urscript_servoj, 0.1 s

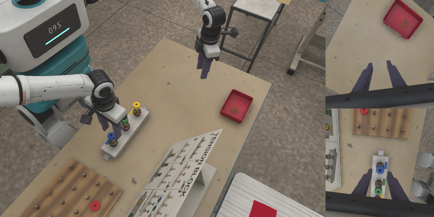R joints 122 20 -125 106 -64 62 159, 417 -84 112, 0 0 -100, -100 -1 0, 47. L joints 107 49 -111 79 103 -84 75, 534 338 130, 0 0 -100, 73 -68 0, 44. Torso joints 379. Base. Camera 801 -361 915, -30 48 -83, 82 58 3
servoj([2.1295, 0.3447, -2.1877, 1.8471, -1.1196, 1.0844, 2.7806]) # right
rq_move(162) # right
servoj([1.8720, 0.8486, -1.9409, 1.3864, 1.7910, -1.4711, 1.3151]) # left
rq_move(168) # left
set_torso([0.379])
set_base([0.000, 0.000, 0.0000])

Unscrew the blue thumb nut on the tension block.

servoj([2.1287, 0.3487, -2.2153, 1.8564, -1.1273, 1.0583, 2.8705]) # right
rq_move(172) # right
servoj([1.8717, 0.8482, -1.9410, 1.3855, 1.7911, -1.4713, 1.3147]) # left
set_base([0.000, 0.000, 0.0001])
